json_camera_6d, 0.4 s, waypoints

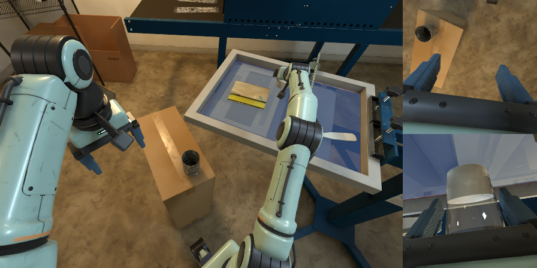R 394 -267 875, 25 -23 94, -95 -26 19, 94. L -184 43 420, 0 59 81, -77 51 -38, 94. Camera 1527, 0 -59 -81
{"right": {"position": [0.394, -0.267, 0.875], "rotation": [-0.197, 0.938, 0.284, -0.948, -0.256, 0.187], "gripper": 0.094}, "left": {"position": [-0.184, 0.043, 0.420], "rotation": [0.635, 0.623, -0.456, -0.772, 0.513, -0.375], "gripper": 0.094}}

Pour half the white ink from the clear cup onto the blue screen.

{"right": {"position": [0.395, -0.268, 0.879], "rotation": [-0.196, 0.937, 0.290, -0.949, -0.256, 0.186], "gripper": 0.094}, "left": {"position": [-0.184, 0.044, 0.420], "rotation": [0.635, 0.623, -0.456, -0.772, 0.513, -0.375], "gripper": 0.094}}
